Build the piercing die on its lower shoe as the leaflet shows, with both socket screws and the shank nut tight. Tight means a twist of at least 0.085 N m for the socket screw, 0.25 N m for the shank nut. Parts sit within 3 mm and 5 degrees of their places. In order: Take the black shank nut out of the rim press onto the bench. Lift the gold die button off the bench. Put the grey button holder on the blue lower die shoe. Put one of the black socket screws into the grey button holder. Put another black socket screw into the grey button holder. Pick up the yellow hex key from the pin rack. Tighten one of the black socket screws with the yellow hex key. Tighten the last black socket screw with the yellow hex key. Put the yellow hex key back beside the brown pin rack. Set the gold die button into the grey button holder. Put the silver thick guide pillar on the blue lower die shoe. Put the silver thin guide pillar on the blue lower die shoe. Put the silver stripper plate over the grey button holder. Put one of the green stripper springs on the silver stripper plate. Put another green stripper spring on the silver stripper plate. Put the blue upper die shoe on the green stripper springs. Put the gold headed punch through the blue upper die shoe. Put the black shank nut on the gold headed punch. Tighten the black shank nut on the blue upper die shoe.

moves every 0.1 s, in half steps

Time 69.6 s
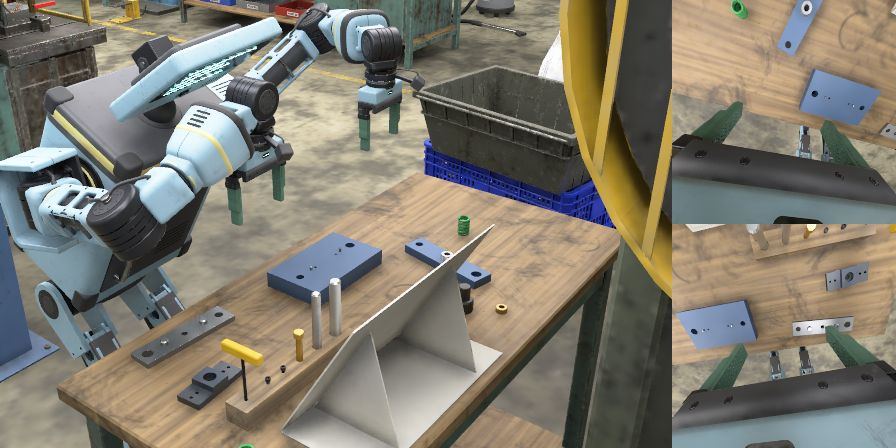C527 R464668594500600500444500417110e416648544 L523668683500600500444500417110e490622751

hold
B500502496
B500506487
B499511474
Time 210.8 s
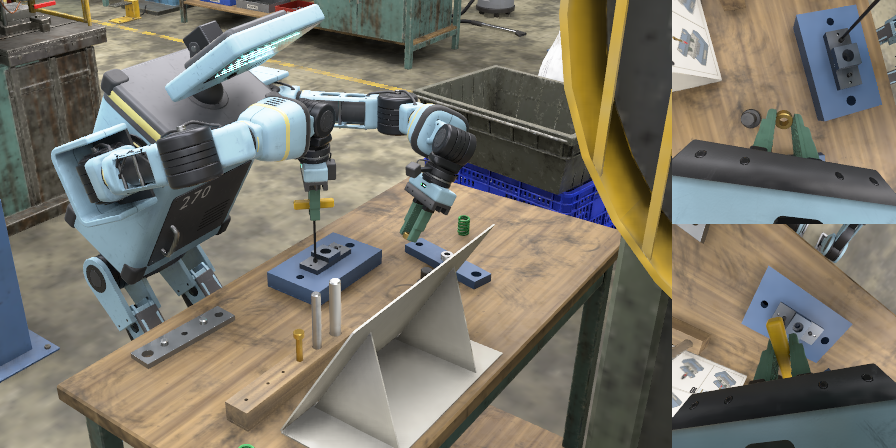C527 R487693637500600500478500597015e437635580 L537705637458588480457500590023e535665720

R500500500500394500500
R500500500500396500500
R500500500500396500500e504514495
R500500500500394500500e501506498
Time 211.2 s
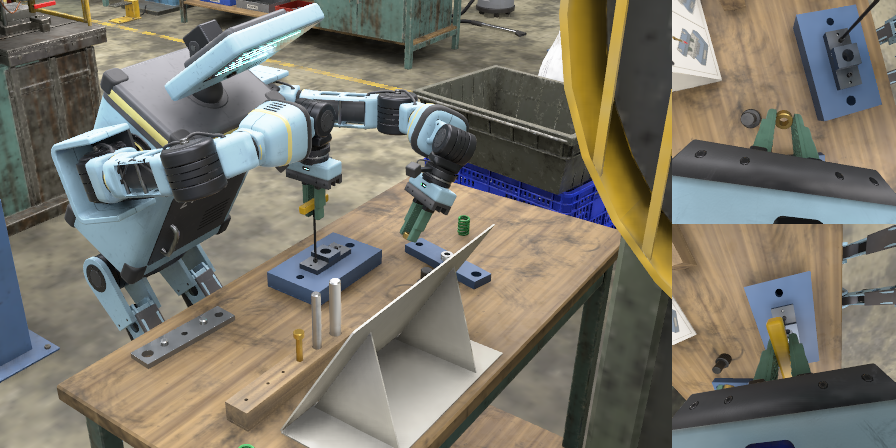C527 R488693637501600500414500551015e438640578 L537704636458588479457500590023e535665721

R500500500500394500500
R500500500500394500500
R500498500500394500500e505516498
R498502499499396502500
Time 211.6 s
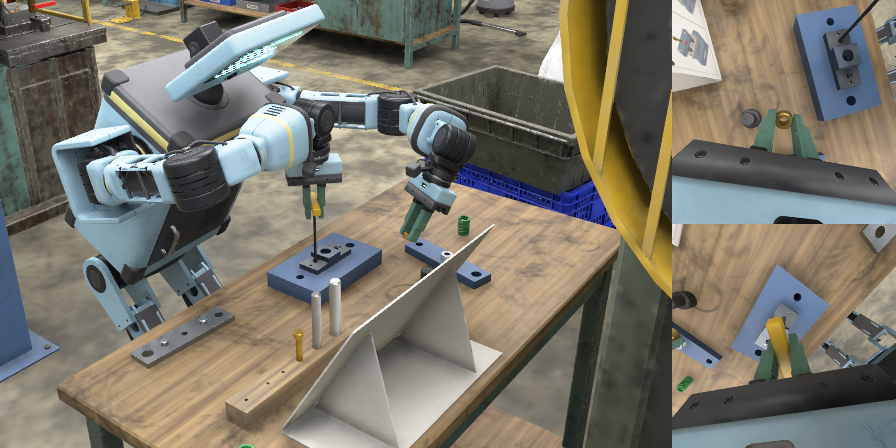C527 R488693637500600500401500483015e439643577 L537705637458588480457500590023e535666721

R499500502500394500500
R500500500500394500500
R500500500500394500500e504514500
R500500500500396500500
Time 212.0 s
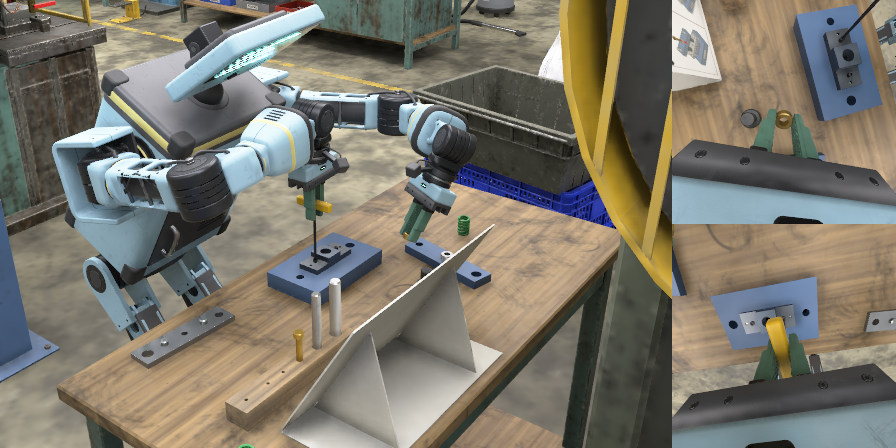C527 R488693637500600500453500412015e440648577 L537705637458588480457500590023e535666721

R500500500500394500500
R500500500500394500500
R500500500500394500500e506512502
R500500500498400499500
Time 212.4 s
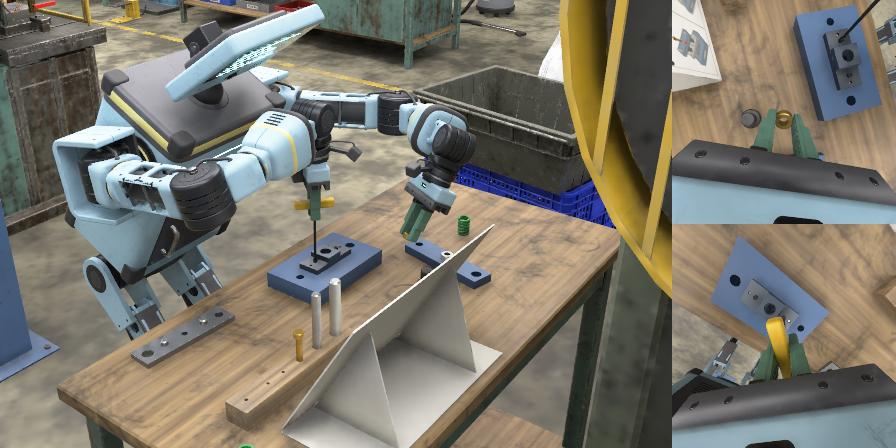C527 R488693638500600500530500405015e441652577 L537705637458588480457500590023e535666721

R500500500498418499500
R500502500500440500500
R500504500500468500500
R500506500500490500500
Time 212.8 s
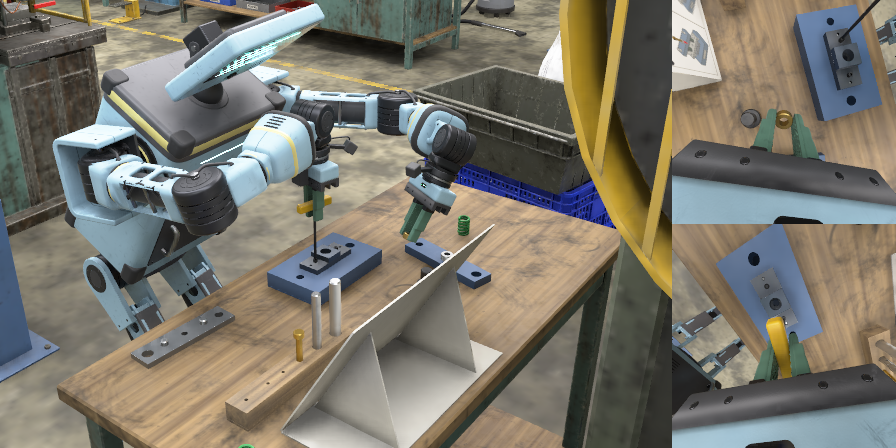C527 R488693638500600500563500422015e442654577 L537705637458588480457500590023e535665721

R500506500
R500506500
R500506500
R500506500
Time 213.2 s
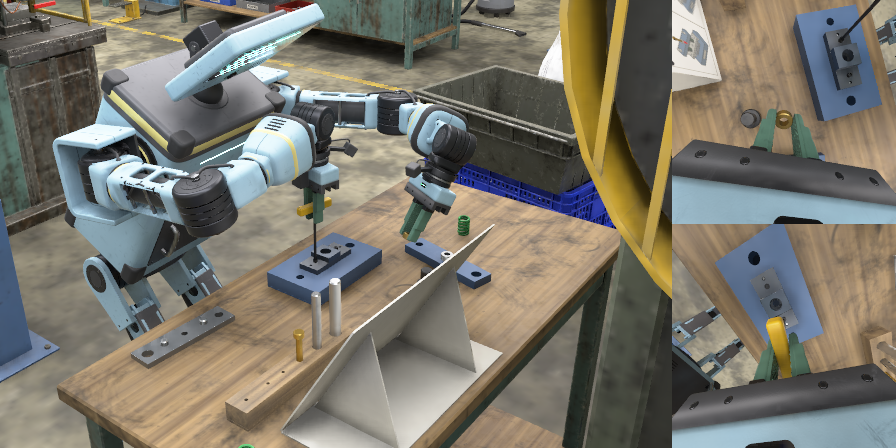C527 R488695638500600500563500423015e442655577 L537705637458588480457500590023e535665721

hold
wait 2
R500504500500526500500
R500504500500556500500
R500502500500582500500
